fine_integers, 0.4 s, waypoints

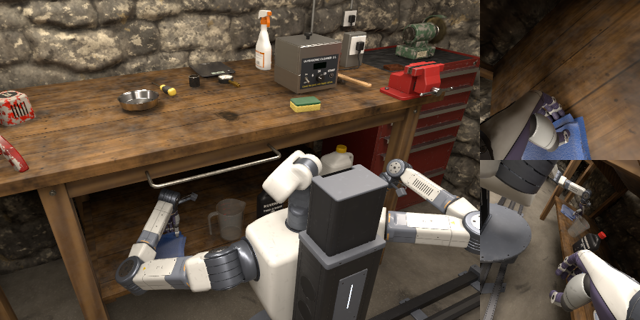R 198 -394 621, 0 -2 -100, 50 87 -1, 30, tips 15 24 125, 21 70 126, 4 69 125, -13 70 121, -28 72 109. L 587 246 464, -26 -1 -96, -96 1 26, 27, tips 15 -26 124, 21 -68 125, 4 -68 125, -13 -68 121, -28 -70 109. Base. Camera -575 456 1477, 79 -35 -50, -41 -91 -2
19778,-39358,62057,8029,30303,-238,3023,1495,2428,12452,2081,6972,12577,418,6931,12548,-1259,6952,12129,-2798,7192,10934,58673,24623,46391,20703,-20792,-2688,2690,1496,-2586,12419,2100,-6772,12516,422,-6781,12499,-1299,-6786,12140,-2794,-6980,10882,0,0,0

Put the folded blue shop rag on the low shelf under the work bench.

19770,-39367,62050,8027,30302,-234,3015,1492,2388,12451,2079,7043,12571,416,6926,12551,-1261,6947,12133,-2793,7177,10933,58733,25853,50047,18913,-22890,-2757,2510,1498,-2640,12462,2100,-6675,12514,424,-6722,12496,-1298,-6820,12141,-2797,-7031,10883,1,6,-5
